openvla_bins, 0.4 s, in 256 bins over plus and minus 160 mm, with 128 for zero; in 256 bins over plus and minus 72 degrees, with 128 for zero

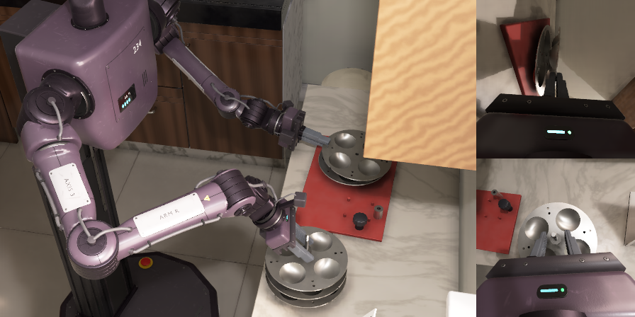R 151 198 1622, 63 58 51, -5 69 -72, 35. L 230 -43 1957, 90 37 -24, 9 -68 -73, 2. Base. Camera 1387, -4 -72 -69

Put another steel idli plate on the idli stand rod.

129 127 129 128 128 128 82 128 128 128 128 128 128 0 128 128 128
